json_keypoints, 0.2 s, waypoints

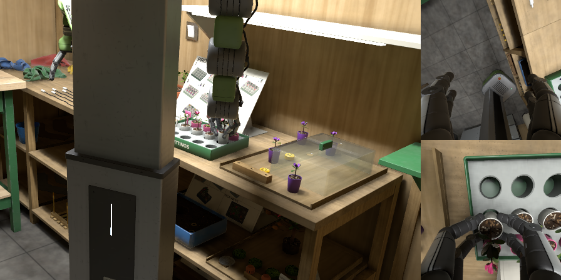R 476 -95 910, 0 -1 -100, 35 94 -1, 20, tips 19 -18 145, 18 18 146, -18 18 145, -18 -18 146. L 333 461 1076, 0 0 -100, 64 -77 0, 126, tips 18 74 147, 18 -74 147, -18 -74 147, -18 74 147. Base. Camera -1144 -560 1473, 90 29 -33, 33 -94 8
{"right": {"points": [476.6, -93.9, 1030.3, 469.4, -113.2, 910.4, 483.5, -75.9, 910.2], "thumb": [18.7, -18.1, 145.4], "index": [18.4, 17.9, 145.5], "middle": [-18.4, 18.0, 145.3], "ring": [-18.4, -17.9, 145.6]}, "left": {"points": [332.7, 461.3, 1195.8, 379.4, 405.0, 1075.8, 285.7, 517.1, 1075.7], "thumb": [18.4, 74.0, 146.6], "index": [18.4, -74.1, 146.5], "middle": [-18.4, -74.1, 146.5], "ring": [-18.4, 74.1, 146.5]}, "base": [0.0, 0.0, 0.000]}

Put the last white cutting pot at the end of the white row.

{"right": {"points": [476.9, -93.6, 1024.6, 472.3, -105.8, 904.7, 481.6, -81.9, 904.6], "thumb": [18.5, -10.3, 142.1], "index": [19.4, 5.1, 140.5], "middle": [-17.4, 5.2, 141.2], "ring": [-17.4, -3.9, 140.6]}, "left": {"points": [333.1, 461.1, 1195.6, 379.2, 405.0, 1075.3, 286.2, 517.7, 1075.8]}, "base": [0.1, -0.8, -0.001]}
